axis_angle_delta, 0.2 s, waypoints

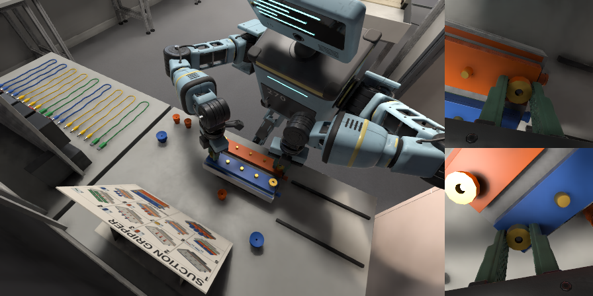R 505 -60 110, 0 -1 -100, 30 95 -1, 26. L 385 149 107, -2 0 -100, -30 95 1, 26. Base. Camera 807 221 729, -45 -36 -82, -66 75 3

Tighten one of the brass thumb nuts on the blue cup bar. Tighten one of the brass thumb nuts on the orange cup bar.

right position: 0.0 0.1 0.0; rotation: -0.01 -0.02 -1.00 25.5; gripper: 1.6
left position: 0.0 0.1 0.0; rotation: -0.02 -0.01 -1.00 26.5; gripper: 1.7
base: 0.1 0.0 0.0
